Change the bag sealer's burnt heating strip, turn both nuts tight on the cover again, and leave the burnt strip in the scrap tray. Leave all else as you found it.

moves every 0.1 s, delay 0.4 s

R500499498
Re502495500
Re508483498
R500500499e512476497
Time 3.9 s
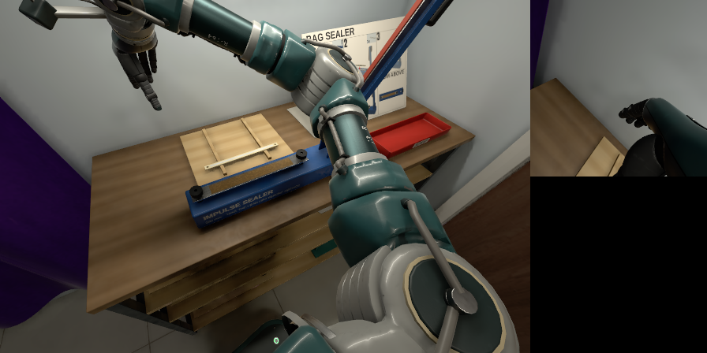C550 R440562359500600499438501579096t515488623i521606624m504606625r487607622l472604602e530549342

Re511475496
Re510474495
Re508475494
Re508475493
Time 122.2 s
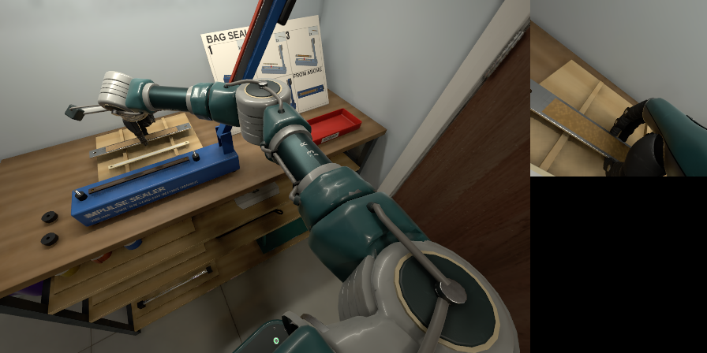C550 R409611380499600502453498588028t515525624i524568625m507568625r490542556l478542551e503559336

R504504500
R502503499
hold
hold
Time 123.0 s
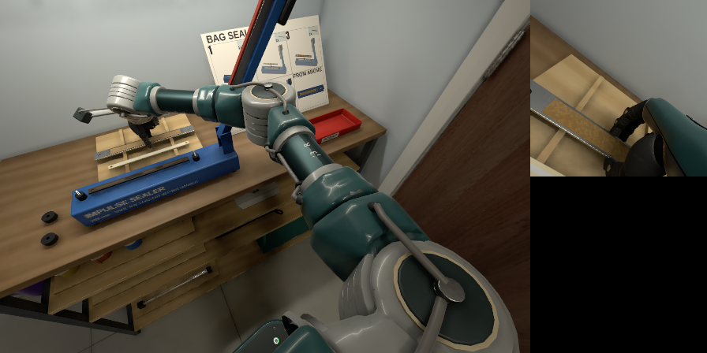C550 R411614380498600501452498588028t515525624i524568625m507568625r490542556l478542551e506561337

R500501498
R500501499
R500501499
R500501498
R500501498
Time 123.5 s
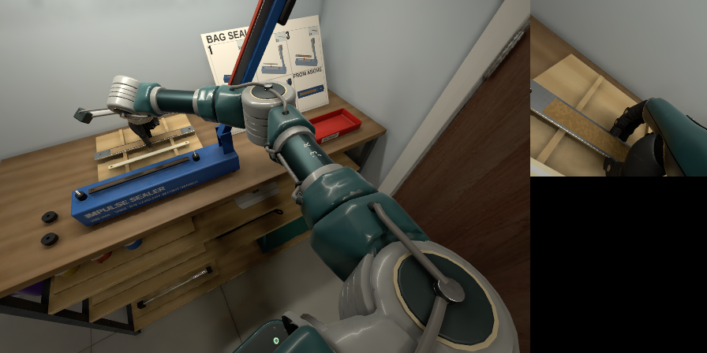C550 R411614380498600501452498588028t515525624i524568625m507568625r490542556l478542551e506561337

hold
Rt502510498m499494498r500501500
hold
hold
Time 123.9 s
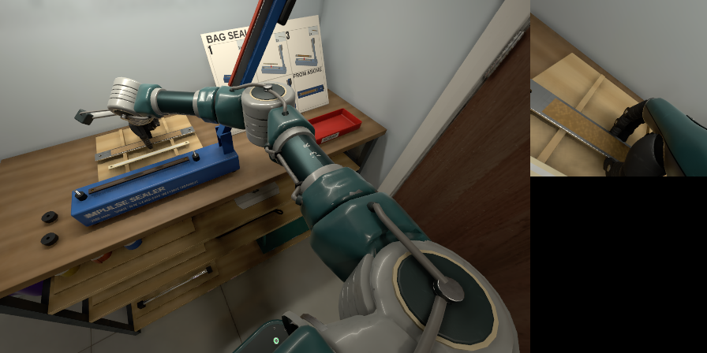C550 R411615380498600501452498588028t515525624i524568625m507568625r490542556l478542551e506561336

Rt500505499i500498499m500497499
Rt499500500i500501500m501500500
Rt500499500m500501500r500499500
Rt500499500i500502500m500502500
Rt500498500i500502500m500502500
Rt500497500i500503500m500503500
hold
Ri500502500m500502500r500499502l500499501
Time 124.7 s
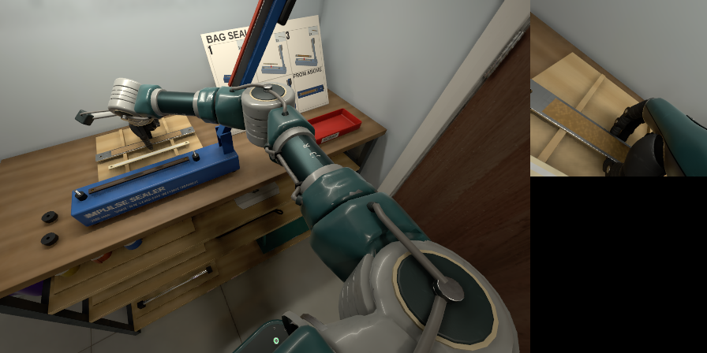C550 R411615380498600501452498588032t515523624i524570625m506570625r490542556l478542551e505561337

R500495499t500505500i500495500m500495500r500498510l501497509
R500486499i500495500m500495500
R501479496i500495500m500495500
R503476491i500499500m500499500
R506477483t500506499i499497499m500497499r500500499l500500499
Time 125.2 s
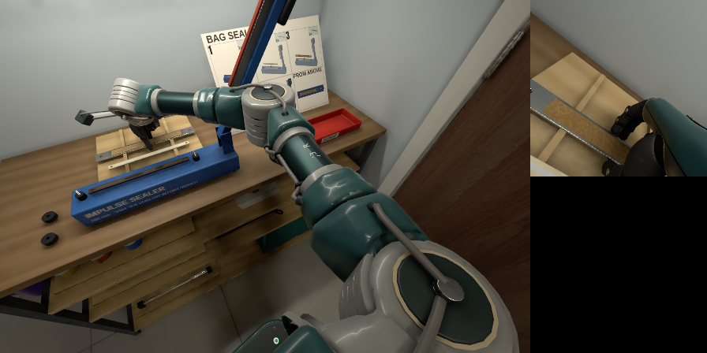C550 R411615380498600501452498588034t515522624i524572625m506571625r490541560l478540553e505561336

R510478475t500501500i500499500m500499500r500500501l500500501
R514479464501500500500t500501500i500499500m500498500r499500500l501500500
R518480453t500505499i500497500m500497499r500500498l500500499
R520480446501500499500t500499500i500501500m500501500r501500500l500501500
